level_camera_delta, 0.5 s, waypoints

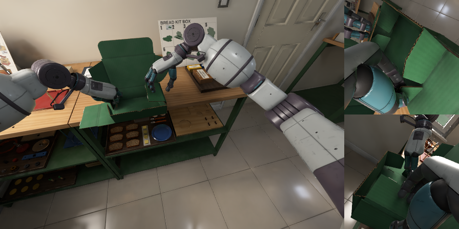R -54 369 520, -17 98 -4, -95 -18 -24, 48, tips 21 24 153, 30 93 155, 5 92 154. L -295 422 491, -14 85 50, -98 -6 -17, 0, tips 21 -49 152, 30 -66 154, 6 -67 153. Base. Camera 1319, 0 73 69, 100 0 0

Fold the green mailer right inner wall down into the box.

R496514500501500497499t501501500i500499501m500500501 L499505501500500500500t503476490i500515494m500507497 B500500500
